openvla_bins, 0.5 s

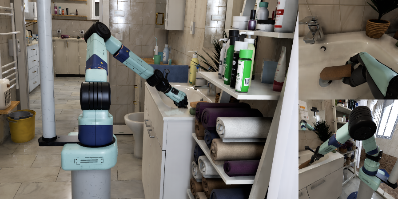R 183 30 1751, 21 68 70, 90 14 -41, 25, tips 14 22 126, 24 64 127, 7 60 127, -10 41 65, -22 39 59. Camera 472, 4 -97 -25

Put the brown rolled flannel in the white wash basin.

127 154 136 128 128 128 28 128 128 128 128 128 128 128 128 128 128 128 128 128 128 128
